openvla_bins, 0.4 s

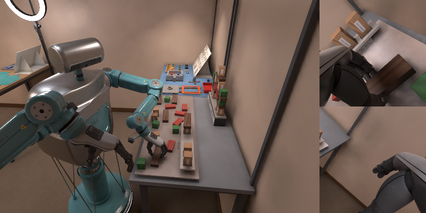R -142 162 512, 3 86 51, 100 1 -8, 96, tips 15 -12 123, 21 106 124, 4 106 125. L -16 255 964, 2 86 51, -99 -6 15, 36, tips 15 -22 124, 21 -72 125, 4 -73 125. Base. Camera 729, -3 -86 -51

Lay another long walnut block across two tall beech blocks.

128 128 128 128 128 128 255 128 128 128 128 128 128 128 128 128 130 116 120 128 128 128 55 128 128 128 128 129 128 128 129 128 128 128 128
